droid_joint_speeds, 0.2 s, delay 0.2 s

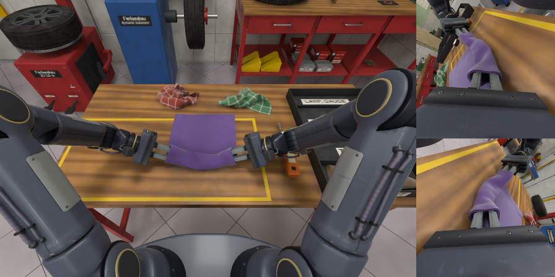R joints -2 37 -17 114 63 61 157, 418 -74 37, 3 88 -47, 59 36 72, 13. L joints 15 36 -4 107 47 65 163, 422 127 37, -3 -89 -46, -56 40 -72, 18. Torso joints 430. Base. Head 0 52. Camera 48 0 616, 61 0 -79, 0 -100 0

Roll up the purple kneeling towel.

[0.02, -0.01, -0.02, -0.01, -0.03, 0.03, 0.00, 0.88, 0.02, -0.01, -0.02, -0.02, -0.02, 0.04, 0.00, 0.82, 0.000, 0.000, 0.000, 0.00, 0.00, 0.00]
